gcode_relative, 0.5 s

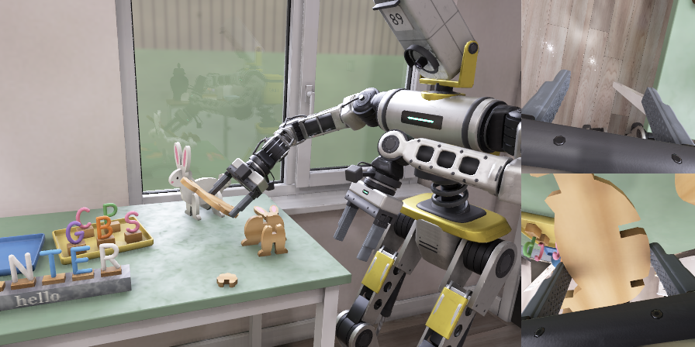R 507 -290 878, 76 -5 -65, -23 91 -34, 85. L 421 114 909, 38 -9 -92, -21 -98 1, 80. Base. Camera 967 653 1267, -50 -82 -28, -86 52 2

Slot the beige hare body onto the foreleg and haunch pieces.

T1 G91 G1 X-57.3 Y46.7 Z29.4 A-37.0 B-17.5 C20.9 S70.8
